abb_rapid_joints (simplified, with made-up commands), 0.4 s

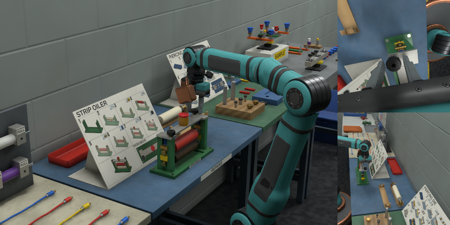R joints 35 -23 117 0 87 -111, 351 -206 995, 0 0 -100, -97 25 0, 40. Base. Camera -169 1783 1724, 28 -90 -34, -95 -30 0
MoveAbsJ [35.5,-23.4,116.6,0.0,86.8,-111.2], v10, fine, tool0;
g_MoveTo 40.3;
Set_base [0.0,0.0,0.0];

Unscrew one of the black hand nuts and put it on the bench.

MoveAbsJ [35.5,-23.5,116.6,0.2,86.9,-54.9], v10, fine, tool0;
